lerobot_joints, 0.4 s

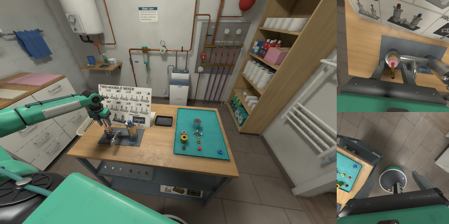R joints 99 83 -81 123 -79 104 -104, 420 -421 1142, 0 0 -100, -57 -82 0, 110. L joints 53 87 -64 99 86 -79 27, 468 596 940, 0 0 -100, 27 -96 0, 48. Torso joints 680. Base. Camera 133 30 1480, 71 26 -65, 35 -94 0
{"right_j1.pos": 99.4, "right_j2.pos": 83.0, "right_j3.pos": -80.9, "right_j4.pos": 123.2, "right_j5.pos": -78.8, "right_j6.pos": 104.4, "right_j7.pos": -103.6, "right_grip.pos": 100, "left_j1.pos": 52.7, "left_j2.pos": 86.9, "left_j3.pos": -64.5, "left_j4.pos": 98.6, "left_j5.pos": 86.2, "left_j6.pos": -78.7, "left_j7.pos": 27.2, "left_grip.pos": 44, "t1.pos": 679.7, "forward.pos": 0.0, "left.pos": 0.0, "turn_left.pos": 0.0}

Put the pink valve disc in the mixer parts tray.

{"right_j1.pos": 99.4, "right_j2.pos": 83.0, "right_j3.pos": -80.9, "right_j4.pos": 123.2, "right_j5.pos": -78.8, "right_j6.pos": 104.4, "right_j7.pos": -103.5, "right_grip.pos": 100, "left_j1.pos": 51.5, "left_j2.pos": 86.5, "left_j3.pos": -65.2, "left_j4.pos": 98.2, "left_j5.pos": 85.6, "left_j6.pos": -76.7, "left_j7.pos": 27.3, "left_grip.pos": 44, "t1.pos": 679.7, "forward.pos": -0.1, "left.pos": 0.0, "turn_left.pos": 0.0}
